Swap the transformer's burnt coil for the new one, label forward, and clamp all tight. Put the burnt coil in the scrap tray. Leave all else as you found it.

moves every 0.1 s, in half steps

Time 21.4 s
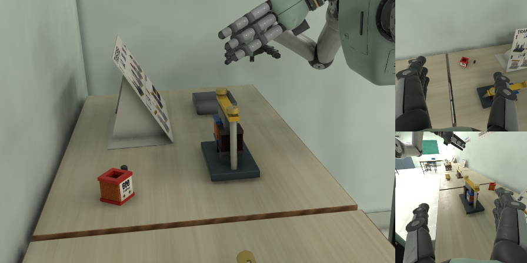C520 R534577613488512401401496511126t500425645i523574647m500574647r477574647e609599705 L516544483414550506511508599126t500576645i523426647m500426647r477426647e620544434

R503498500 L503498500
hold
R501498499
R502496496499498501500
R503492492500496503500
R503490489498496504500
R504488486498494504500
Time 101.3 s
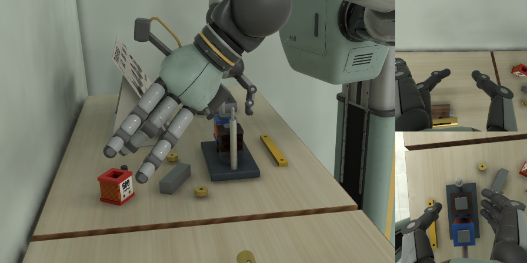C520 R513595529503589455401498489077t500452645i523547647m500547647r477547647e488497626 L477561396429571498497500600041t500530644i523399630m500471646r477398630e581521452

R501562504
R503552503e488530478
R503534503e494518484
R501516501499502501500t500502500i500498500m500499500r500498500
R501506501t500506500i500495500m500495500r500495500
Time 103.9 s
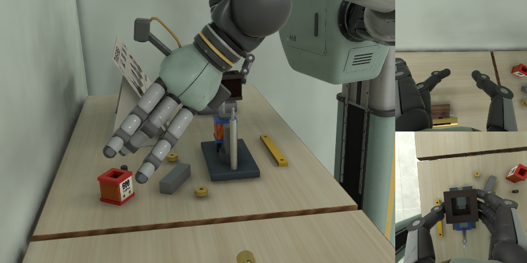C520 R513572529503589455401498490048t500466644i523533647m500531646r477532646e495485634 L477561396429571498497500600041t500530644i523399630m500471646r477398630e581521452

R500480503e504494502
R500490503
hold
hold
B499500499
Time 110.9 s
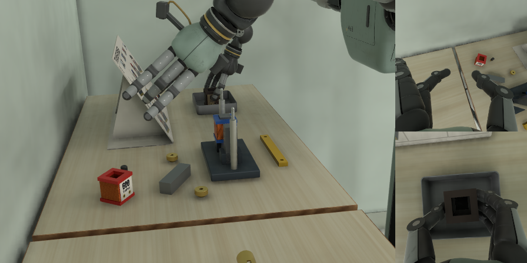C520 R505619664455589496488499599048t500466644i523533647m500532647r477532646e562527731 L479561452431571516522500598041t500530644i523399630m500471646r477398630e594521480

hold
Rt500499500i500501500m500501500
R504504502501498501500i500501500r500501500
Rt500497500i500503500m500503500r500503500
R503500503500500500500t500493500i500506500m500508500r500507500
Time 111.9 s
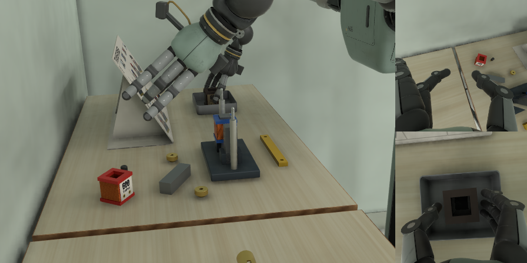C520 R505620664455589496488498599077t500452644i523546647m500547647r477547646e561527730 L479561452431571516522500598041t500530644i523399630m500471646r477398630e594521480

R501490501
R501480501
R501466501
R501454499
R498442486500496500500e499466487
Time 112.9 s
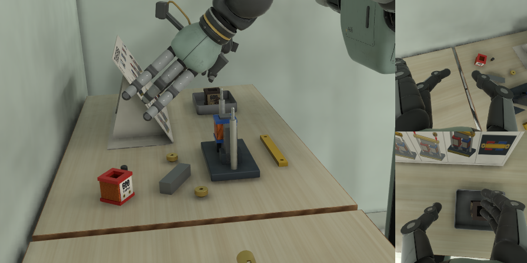C520 R500596644457590490474498596078t500452644i523547647m500547647r477547646e557514720 L479561452431571515522500598041t500530644i523399630m500471646r477398630e593521480

R475450397501478499500e459462416
R475462399500480500500e464470417
R473474398500480500500e465482419
R475486397499480499500e465494416
R472494394497478500500e467500412
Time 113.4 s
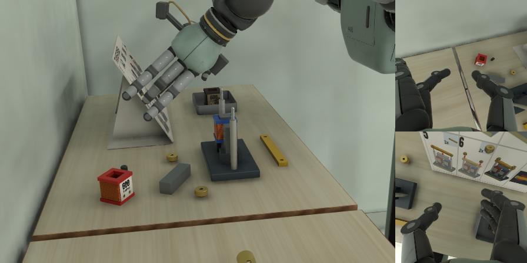C520 R492589615461591483455498590078t500452644i523547647m500547647r477547647e547507697 L479561452431571515522500598041t500530644i523399630m500471646r477398630e594521480

R472498391499478501500
R472498391499478501500
R472498388499478501500
R474498392497480503500
R472498391497480503500
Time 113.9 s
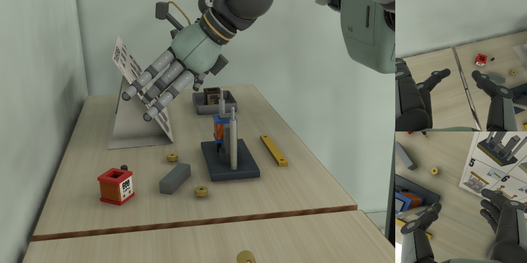C520 R485589587465590476440498580078t500452644i523547647m500547647r477547647e541508671 L479561451431571515522500598041t500530644i523399630m500471646r477398630e594521480

R472498391497478503500
R472498391497478503500
R473498401497480503500
R478498415498484504500
R486498440498488504500
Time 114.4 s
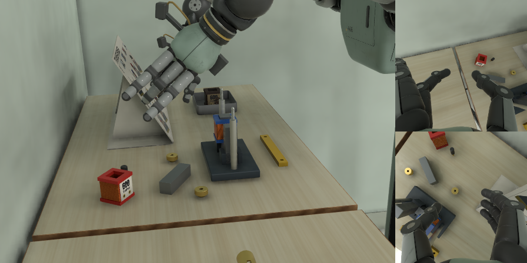C520 R477589559469590468426498567078t500452644i523547647m500547647r477547647e543514644 L479561451431571515522500598041t500530644i523399630m500471646r477398630e594521480

R492498464
R496496487499498501500
hold
hold
R503498503
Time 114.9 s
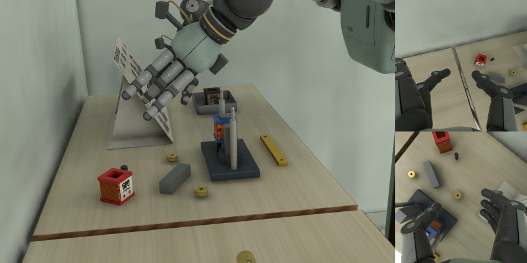C520 R476589553469589467424498565078t500452644i523547647m500547647r477547647e544516638 L479560452431571516522500598041t500530644i523399630m500471646r477398630e594521480

hold
B505501504
B514502510
B524503516
B532504522
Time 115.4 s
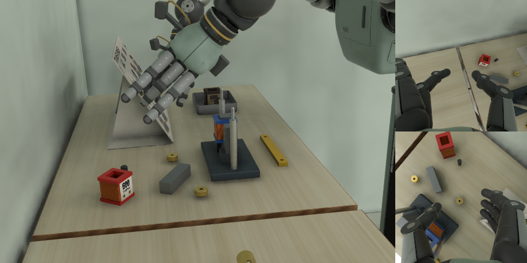C520 R472588546470589466422498562078t500452644i523547647m500547647r477547646e538516633 L479560444430571513519500598041t500530644i523399630m500471646r477398630e592521477

B539505528
B544506531
B548507534
B549507535
B546507533
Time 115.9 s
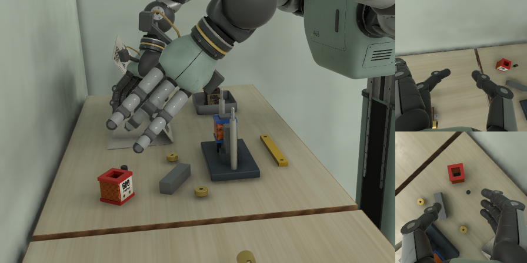C520 R457589517475589463415498552078t500452644i523547647m500547647r477547646e514516613 L476561417430571505507500600041t500530644i523399630m500471646r477398630e586521464

B544506532
B539505528
B533504524
B523504517
B514502510
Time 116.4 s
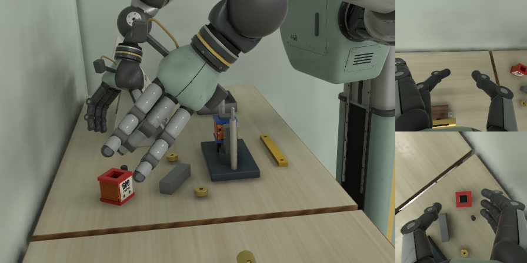C520 R449589495478589461411498545078t500452644i523547647m500547647r477547646e496515595 L477561397429571498498500600041t500530644i523399630m500471646r477398630e582521453

hold
hold
hold
hold
hold
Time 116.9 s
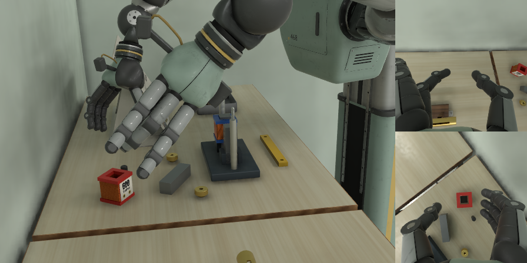C520 R449588495478589460410498544078t500452644i523547647m500547647r477547646e495515594 L478560398429571498498500600041t500530644i523399630m500471646r477398630e582521453

hold
hold
hold
R504504504
R503514503
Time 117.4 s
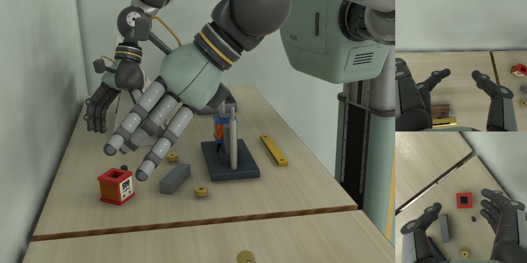C520 R449590495478589460410498544078t500452644i523547647m500547647r477547647e495516594 L477560397429571498498500600041t500530644i523399630m500471646r477398630e582521453

R500528500
R499538499
R501542499
R503538500
R501528501
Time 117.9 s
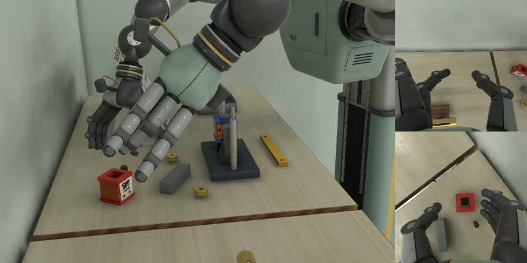C520 R449599494478589461410498544078t500452644i523547647m500547647r477547646e494521592 L477561397429571498498500600041t500530644i523399630m500471646r477398630e581521453

R500518503
R500508503
hold
hold
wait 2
R503496506
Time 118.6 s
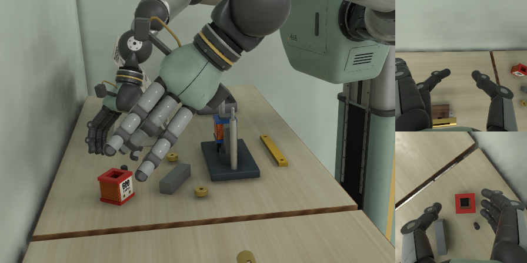C520 R449602494478589461410498544078t500452644i523547647m500547647r477547647e494523592 L477561397429571498498500600041t500530644i523399630m500471646r477398630e582521453

hold
hold
R501498504
R501498504500498500500
hold
R500506506
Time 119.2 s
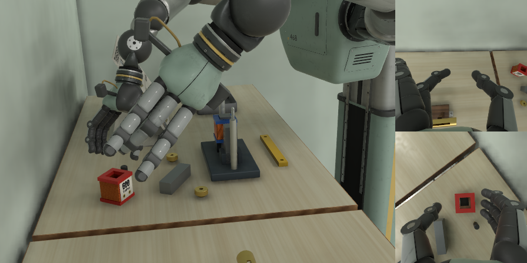C520 R449602494478589460410498544078t500452644i523547647m500547647r477547647e493523592 L477561397429571498498500600041t500530644i523399630m500471646r477398630e582521453

R495520510499504499500
R492540512
R491558511500504500500
R494564508
R500558506
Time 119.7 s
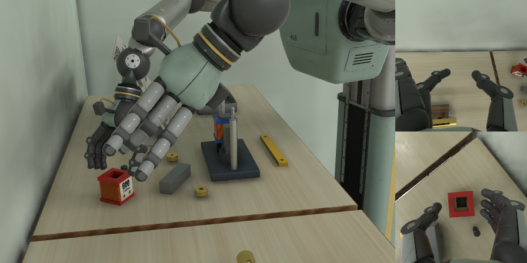C520 R446613496478589461411498546078t500452644i523547647m500547647r477547647e492530592 L477561397429571498498500600041t500530644i523399630m500471646r477398630e581521453

R503542506
R504524504
R501512504499502501500t500504500i500497500m500497500r500496500
Rt500508501i500493500m500493500r500493500
Rt500511501i500490500m500490500r500490500
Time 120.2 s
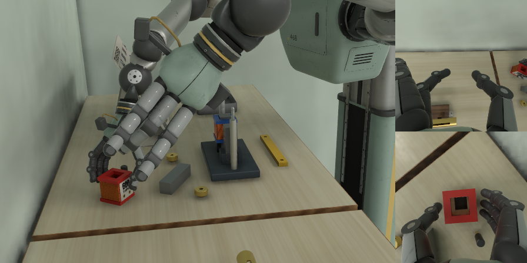C520 R446620496477589461412498547073t500454645i523544647m500544647r477544646e492534591 L477561397429571498498500600041t500530644i523399630m500471646r477398630e582521453

Rt500512500i500489500m500489500r500489500
Rt500511500i500488500m500488500r500488500
Rt500501500i500499500m500499500r500499500
Rt500506499i500498500m500498500r500499500
Rt500516496i500494498m500495498r500495498
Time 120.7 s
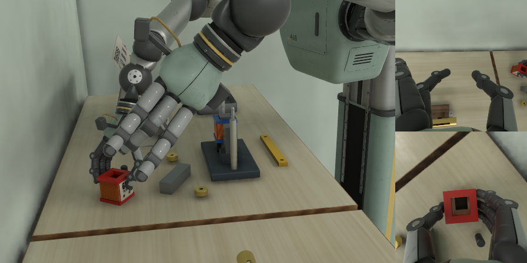C520 R447620496477589461412498547053t500463645i523535647m500534647r477534647e492534591 L477561397429571498498500600041t500530644i523399630m500471646r477398630e582521453

R501494504t500526492i500487497m500488497r500488497
R501488504i500487497r500488498
R503470503t500527492i500483497m500485498r500485498
R503448503t500526492m500485497r500484497
R504438504
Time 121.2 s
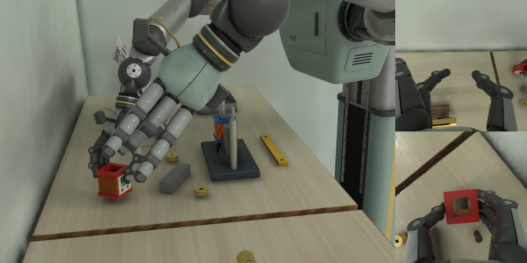C520 R446615496477589461412498547048t500467644i523533647m500532646r477532646e491530592 L477561397429571498498500600041t500530644i523399630m500471646r477398630e582521453

R504444504
R501460504 L503498506
hold
hold
hold
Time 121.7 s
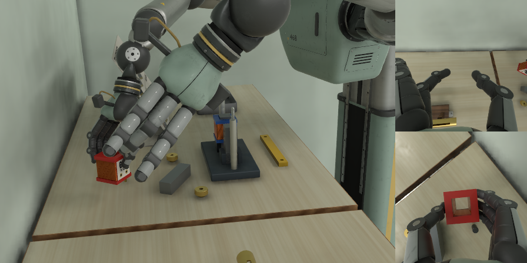C520 R446608496477589461412498547048t500467644i523533647m500532646r477532646e492526593 L477561397429571498498500600041t500530644i523399630m500471646r477398630e582521453

R504494504
R504494504
R507488507500498500500
R515480511500496500500
R526464517500492500500
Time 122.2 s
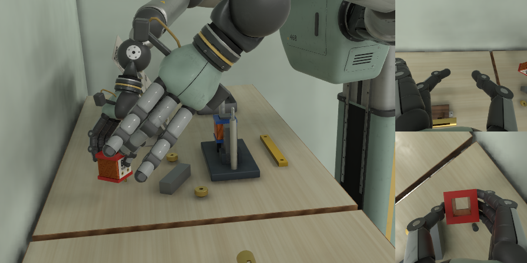C520 R448606496478589461411498545048t500467644i523533647m500532646r477532646e491524594 L477561397429571498498500600041t500530644i523399630m500471646r477398630e582521453

R541446525500488500500
R558428532500486500500
R569416538500484500500
R573408540501480499500
R570410539501480499500
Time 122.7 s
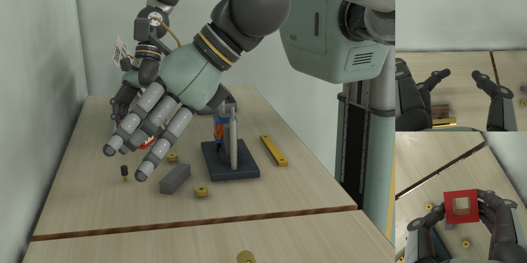C520 R461590503482589458406498535048t500467644i523533647m500532646r477532646e489509608 L477561397429571498498500600041t500530644i523399630m500471646r477398630e582521453

R573416540501480499500
R577426541501480499500
R582444544501480499500
R589462549501482499500
R595478552501482499500
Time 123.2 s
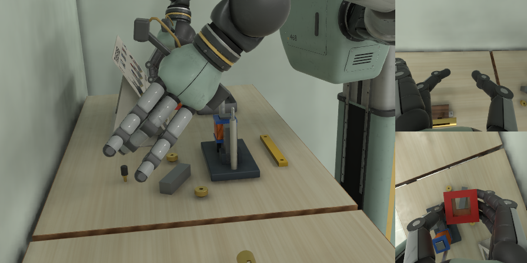C520 R481572513490590457401497517048t500467644i523532647m500532646r477532646e490497621 L477561397429571498498500600041t500530644i523399630m500471646r477398630e581521453

R600488552501480499500
R600500552501480499500
R596508551501480499500
R582520544501482499500
R562536533500484497500
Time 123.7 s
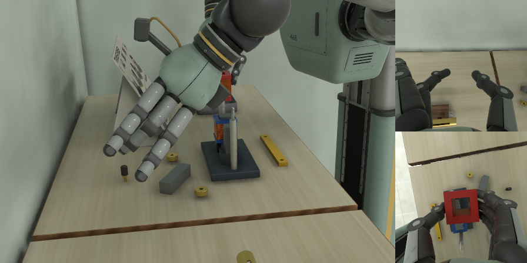C520 R509573527498590456400497498048t500467644i523532647m500532646r477532646e489495630 L477561397429571498498500600041t500530644i523399630m500471646r477398630e581521453

R537548521500488497500
R516552512501492499500
R505544506500496500500
R503530503
R503514503
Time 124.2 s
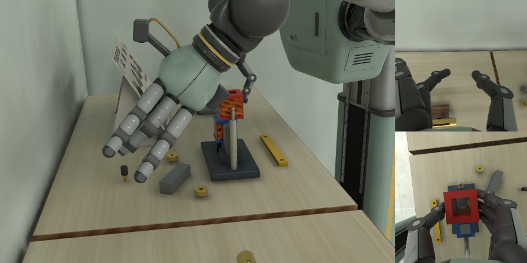C520 R514586529502590457400498491048t500467644i523532647m500532646r477532646e486501628 L477561397429571498498500600041t500530644i523399630m500471646r477398630e581521453

R503506503
hold
R501498504
hold
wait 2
R503498503
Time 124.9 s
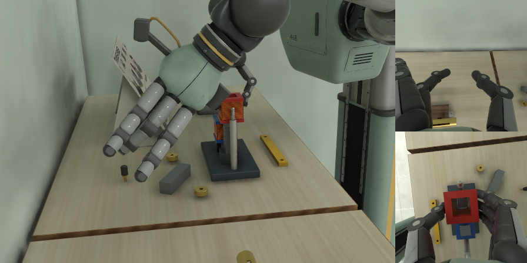C520 R514587529502590457400498492048t500467644i523532647m500532646r477532646e485502628 L477561397429571498498500600041t500530644i523399630m500471646r477398630e581521453

R501502504
R500506503503500500500
R500508503
R500508503
R501508504
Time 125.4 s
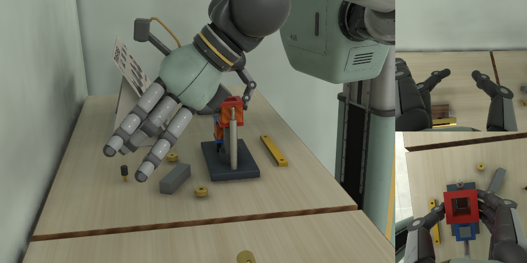C520 R513590529502591458400498491048t500467644i523532647m500532646r477532646e485503626 L477561397429571498498500600041t500530644i523399630m500471646r477398630e581521453

R501506504
R501506504
R501508504
R503508503
R503506503
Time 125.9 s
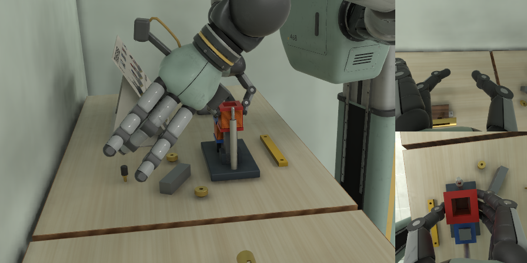C520 R513593530502591458400498492048t500467644i523532647m500532646r477532646e484505626 L477561397429571498498500600041t500530644i523399630m500471646r477398630e581521453

R501502501
hold
R501496504500500500500
hold
hold
R500500503
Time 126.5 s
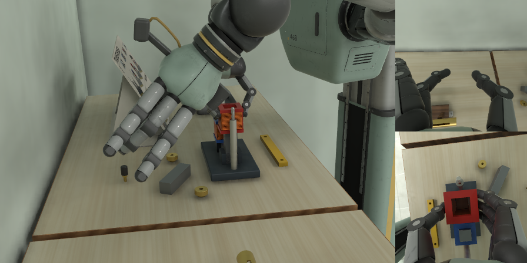C520 R513594529502591458400498491048t500467644i523532647m500532646r477532646e484506625 L477561397429571498498500600041t500530644i523399630m500471646r477398630e581521453

R501508501
R503520503
R501530504
R501536504
R503536503
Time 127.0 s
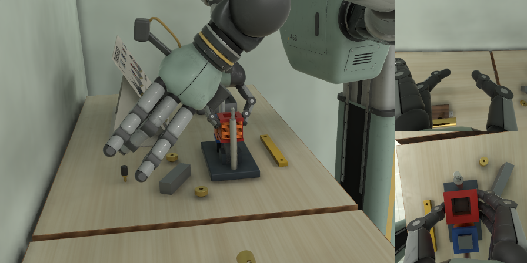C520 R513601529502591458400498491048t500467644i523532647m500532646r477532646e483510624 L477561397429571498498500600041t500530644i523399630m500471646r477398630e581521453

R503532503
R503524503
R503514503
R501508504
hold
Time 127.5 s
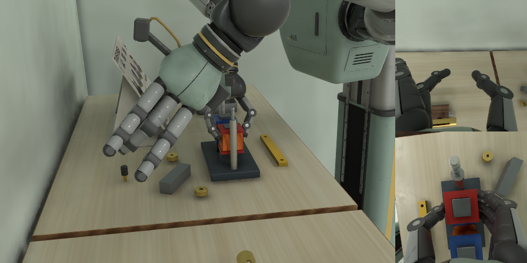C520 R513607529502591458400498491048t500467644i523532647m500532646r477532646e482514622 L477561397429571498498500600041t500530644i523399630m500471646r477398630e581521453

R500500503t500523494i500487497m500487498r500485497
Rt500511498i500494499m500494499r500493499
Rt500499500i500499500m500500501r500501500
Ri500501500m500501500
R503500503r500501500
Rt500500499i500501500m500501500r500501500
Rt500499500i500502500m500502500r500502500
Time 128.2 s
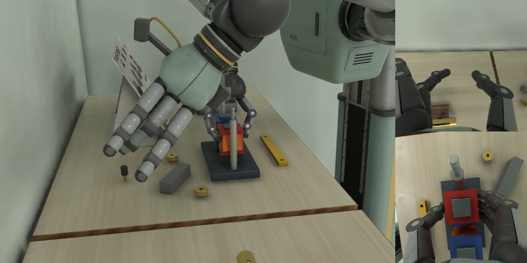C520 R513608529502591458400498491052t500464644i523534647m500534647r477534646e482514622 L477561397429571498498500600041t500530644i523399630m500471646r477398630e581521453

Rt500495500i500506500m500506500r500506500
Rt500490501i500510500m500509500r500509500
Rt500488501i500511500m500511500r500511500
Rm500509500
hold
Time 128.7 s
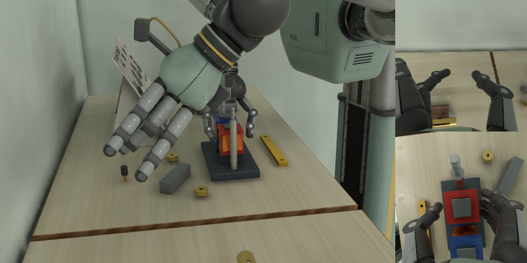C520 R513608529502591458400498491073t500454645i523545647m500545647r477545647e482514622 L477561397429571498498500600041t500530644i523399630m500471646r477398630e581521453

hold
Rm500501500
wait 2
R500492503
R500482503
R501466501
R500454503
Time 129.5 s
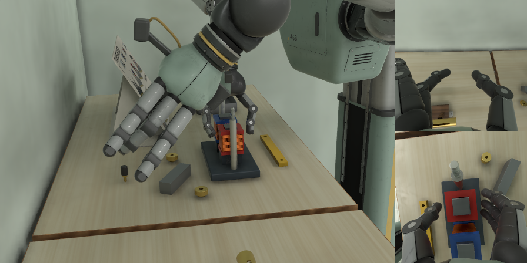C520 R513604529502591458400498492078t500452645i523546647m500547647r477547646e482512623 L477561397429571498498500600041t500530644i523399630m500471646r477398630e581521453

R494446505500502500500
R484446512501504499500t500502500i500499500m500498500r500498500
R465456521503510500500t500505500i500495500m500495500r500495500
R446470527503516500500t500509500i500492500m500492500r500491500
R428484521503520500500t500511500i500489500m500490500r500489500
